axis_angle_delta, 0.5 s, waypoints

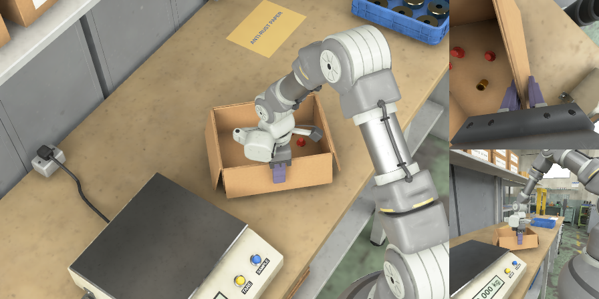R 465 161 61, -9 1 -100, -100 3 9, 21. Camera -464 341 1389, 61 -4 -79, -16 -98 -7

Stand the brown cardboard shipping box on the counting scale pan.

position: -0.5 0.5 7.6; rotation: -0.10 -0.05 0.99 4.8; gripper: 0.0
